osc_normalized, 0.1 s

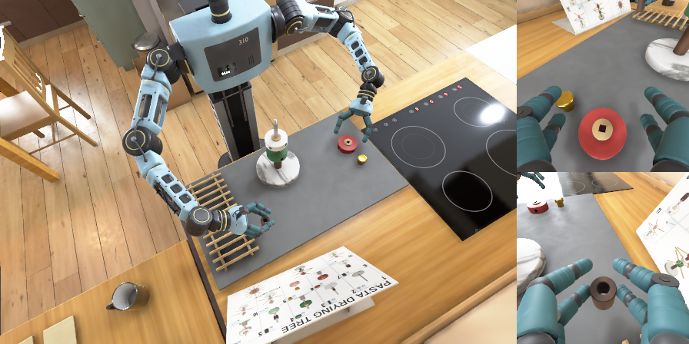R 625 -155 120, 23 83 -51, 96 -27 -1, 22, tips 19 -19 131, 19 19 131, -19 22 132, -19 -22 132. L 472 284 100, 53 -69 -50, -80 -60 0, 93, tips 19 55 131, 19 -54 131, -19 -54 131, -19 55 131. Base. Camera 886 -229 939, -46 14 -88, 44 89 -9

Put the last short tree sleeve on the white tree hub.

[-0.085, 0.073, 0.113, -0.012, 0.015, 0.088, 0.60, 0.000, 0.000, 0.000, 0.000, 0.000, 0.000, 0.000, -0.007, -0.004, 0.000, 0.009, -0.004, 0.000, 0.000, 0.000, 0.000, 0.000, 0.000, -0.67, 0.000, 0.000, 0.000, 0.000, 0.000, 0.000, 0.000, 0.000, 0.000, 0.000, 0.000, 0.000, 0.000, 0.000, 0.000]
